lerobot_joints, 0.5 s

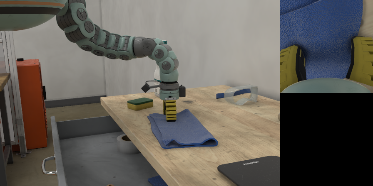R joints 97 4 -28 18 -54 -31 -23, 394 -305 915, -1 1 -100, 87 50 0, 62. Torso joints 789. Camera -608 -718 1233, 86 46 -21, 46 -89 -3
{"j1.pos": 97.5, "j2.pos": 4.2, "j3.pos": -27.5, "j4.pos": 18.2, "j5.pos": -53.5, "j6.pos": -31.0, "j7.pos": -23.4, "grip.pos": 71, "t1.pos": 788.9}

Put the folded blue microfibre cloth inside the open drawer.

{"j1.pos": 97.5, "j2.pos": 4.0, "j3.pos": -27.4, "j4.pos": 18.3, "j5.pos": -53.3, "j6.pos": -30.7, "j7.pos": -23.7, "grip.pos": 67, "t1.pos": 788.6}
